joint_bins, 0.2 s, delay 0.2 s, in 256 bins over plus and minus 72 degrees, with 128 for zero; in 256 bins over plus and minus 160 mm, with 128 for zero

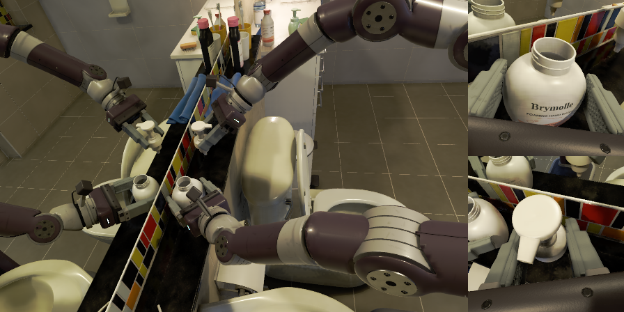R joints 14 62 2 68 85 32 68, 729 -239 116, 72 36 -60, 45 -89 0, 43. L joints -15 87 10 31 124 37 42, 744 -105 59, 68 -70 -23, -72 -70 -1, 82. Torso joints 840. Camera 484 321 616, 21 -69 -69, -98 -17 -13

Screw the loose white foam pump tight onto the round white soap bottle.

123 134 123 116 115 140 138 98 128 128 128 128 128 128 128 145 128
